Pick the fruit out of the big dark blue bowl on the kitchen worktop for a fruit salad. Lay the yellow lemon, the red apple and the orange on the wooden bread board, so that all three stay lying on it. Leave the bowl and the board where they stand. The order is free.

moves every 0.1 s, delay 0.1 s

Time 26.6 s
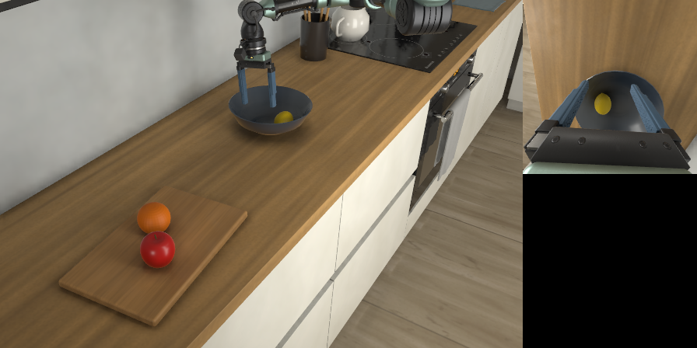C534 R501682607509599486413515547080e570608624

R521508538501494497500
R515512525501496498500
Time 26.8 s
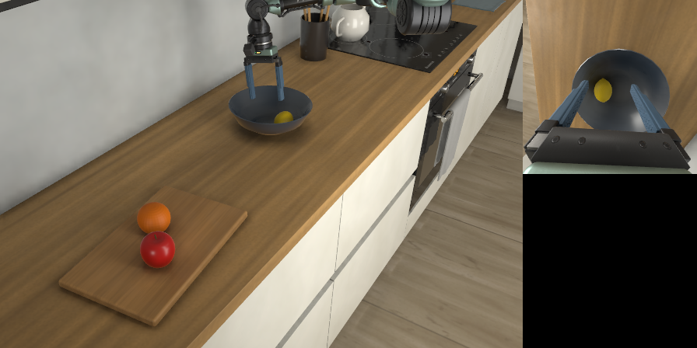C534 R507684618513598486411518541080e573608625

R508513511500498499500
R503508503
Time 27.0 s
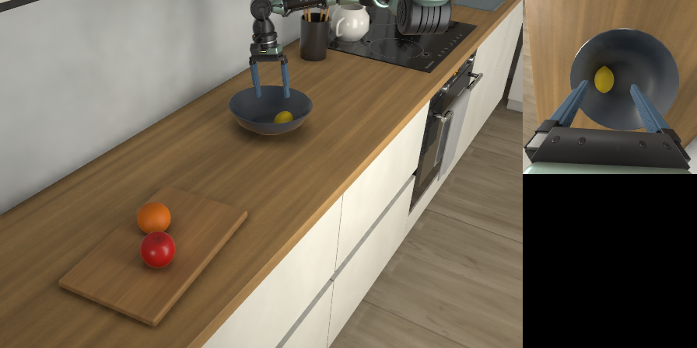C534 R509687621514598487410518540080e574609625

hold
R500501500
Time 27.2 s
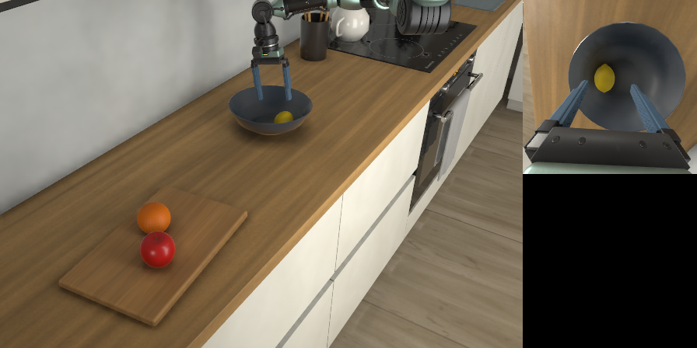C534 R510688621514598486410518539080e575610625

hold
R500501500501500500495
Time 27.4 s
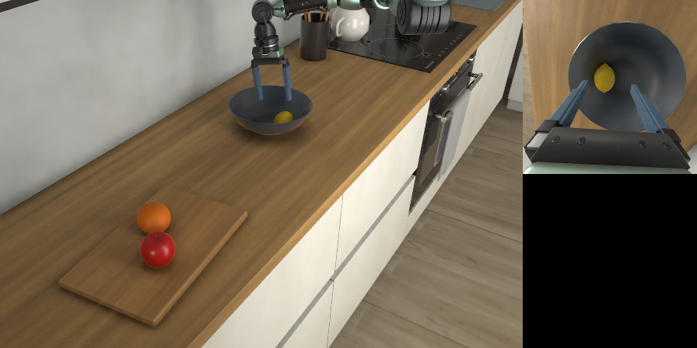C534 R510688621514598487410518540080e574610625

R504507500
R508515500500500500495
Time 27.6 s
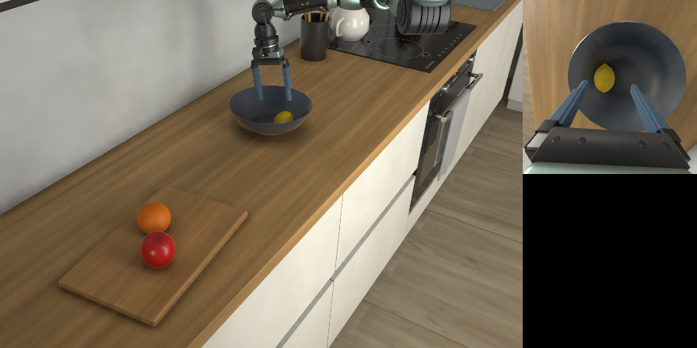C534 R510689621514598487410518540075e575610625

R511522500
R511527500500500500495
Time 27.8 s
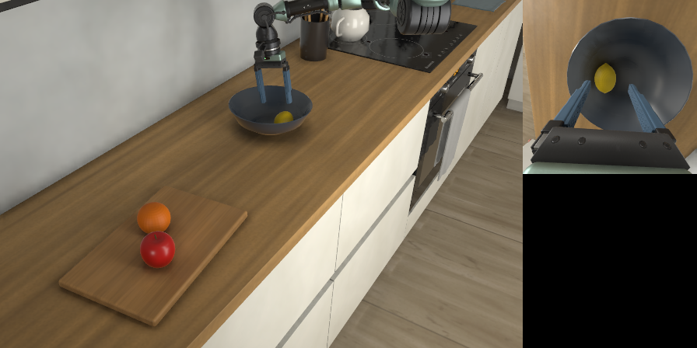C534 R513694621514598487410518540072e577612625

R508527499
R504523498
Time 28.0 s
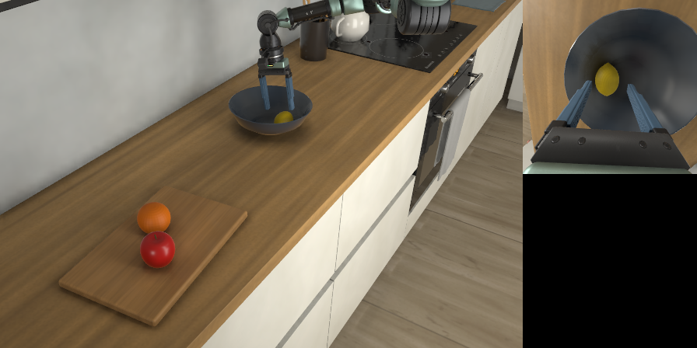C534 R515700621514598487410518540067e578615625

R500517499
R497513500
